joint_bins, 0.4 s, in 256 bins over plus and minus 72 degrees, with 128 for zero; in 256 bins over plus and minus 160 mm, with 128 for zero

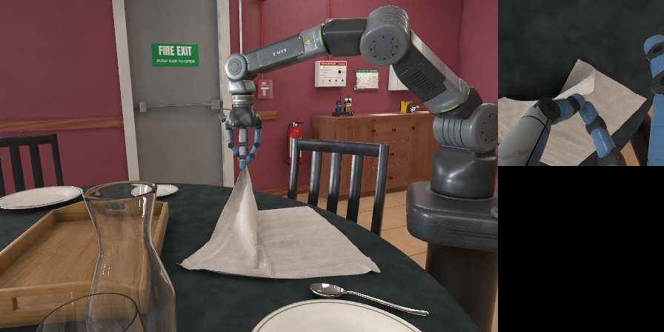R joints -45 46 -55 74 -142 -78 -30, 578 129 163, -1 1 -100, -93 -37 0, 0, tips 0 -5 148, 90 0 145, 0 7 148, -90 0 145. Camera 172 1019 347, 39 -90 -21, -92 -40 -2

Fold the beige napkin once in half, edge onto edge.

120 116 124 157 124 143 118 0 128 128 128 128 128 128 128 128 128 128 128 128
